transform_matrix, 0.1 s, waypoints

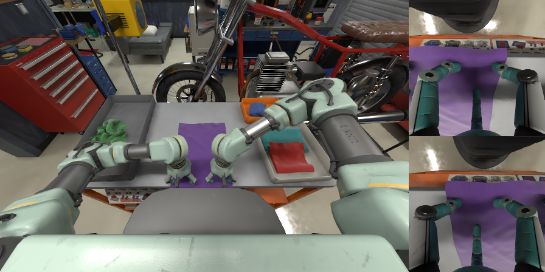R 333 -69 895, 0 0 -100, 49 87 0, 66, tips 0 -40 146, 36 21 146, -36 21 146. L 328 96 896, 0 0 -100, -51 86 0, 66, tips 0 40 147, 35 -21 147, -36 -21 147. Base. Head 0 52. Camera 101 0 1487, 61 0 -79, 0 -100 0
right matrix: -0.872 0.489 0.004 0.333 0.489 0.872 0.002 -0.069 -0.003 0.003 -1.000 0.895; gripper: 0.066; thumb: 0.000 -0.040 0.146; index: 0.036 0.021 0.146; middle: -0.036 0.021 0.146
left matrix: -0.860 -0.510 0.005 0.328 -0.510 0.860 -0.003 0.096 -0.003 -0.005 -1.000 0.896; gripper: 0.066; thumb: 0.000 0.040 0.147; index: 0.035 -0.021 0.147; middle: -0.036 -0.021 0.147
base: 0.000 0.000 0.000
head: 0.000 0.907

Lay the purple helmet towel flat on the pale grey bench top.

right matrix: -0.872 0.490 -0.002 0.325 0.490 0.872 0.002 -0.069 0.003 0.000 -1.000 0.893; thumb: 0.000 -0.041 0.147; index: 0.036 0.021 0.147; middle: -0.035 0.021 0.147
left matrix: -0.858 -0.514 0.000 0.319 -0.514 0.858 -0.002 0.096 0.001 -0.002 -1.000 0.891; gripper: 0.068; thumb: 0.000 0.041 0.146; index: 0.037 -0.021 0.147
base: 0.000 0.001 0.000
head: -0.001 0.907
